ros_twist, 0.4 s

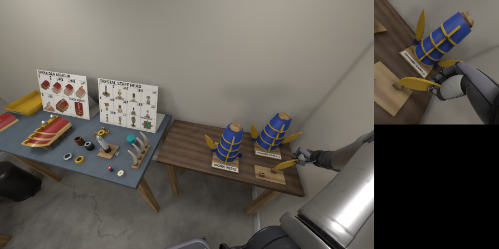R 320 -609 145, 2 3 -100, 88 -48 0, 0, tips 13 32 104, 19 44 105, 5 44 105, -8 35 47. Base. Head -15 46. Camera 128 -24 746, 67 -18 -72, -26 -97 0

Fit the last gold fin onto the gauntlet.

twist: {linear: {x: -0.001, y: 0.001, z: 0.031}, angular: {x: 0.00, y: 0.00, z: 0.00}}
gripper: {position: 0.000}
thumb: {thumb_x: -0.004, thumb_y: -0.002, thumb_z: 0.001}
index: {index_x: 0.000, index_y: 0.000, index_z: 0.000}
middle: {middle_x: 0.000, middle_y: 0.000, middle_z: 0.000}
ring: {ring_x: 0.000, ring_y: 0.002, ring_z: -0.002}
cmd_vel: {linear: {x: 0.000, y: 0.000}, angular: {z: 0.000}}
head: {pan: 0.00, tilt: 0.00}
